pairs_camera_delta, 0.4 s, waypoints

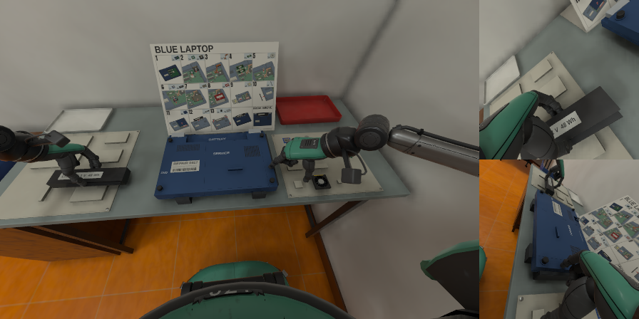R 143 37 492, -4 59 81, -91 -36 21, 62, tips 15 -5 124, 15 100 125, 6 43 75, -10 40 66, -21 39 60. L -450 47 501, 2 79 61, 9 61 -79, 45, tips 15 -18 125, 24 -77 126, 6 -78 125, -10 -43 56, -22 -41 51. Base. Head -6 46. Camera 454, 1 -60 -80

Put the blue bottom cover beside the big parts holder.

R: position x=+2 y=+3 z=+5 rotation rx=-0.7 ry=+1.1 rz=-0.7 grip=-1 thumb thumb_x=+0 thumb_y=+0 thumb_z=+1 index index_x=-1 index_y=-3 index_z=+1 middle middle_x=+0 middle_y=+0 middle_z=+0 ring ring_x=+0 ring_y=+0 ring_z=+0 little little_x=+1 little_y=+0 little_z=-1 | L: position x=+1 y=+4 z=+6 rotation rx=-0.1 ry=-0.1 rz=+0.0 grip=-14 thumb thumb_x=+0 thumb_y=-5 thumb_z=-1 index index_x=+0 index_y=+3 index_z=+0 middle middle_x=+0 middle_y=+3 middle_z=+0 ring ring_x=+0 ring_y=+0 ring_z=+0 little little_x=+0 little_y=+0 little_z=+0 | base forward=+0 left=+0 turn_left=+0.0
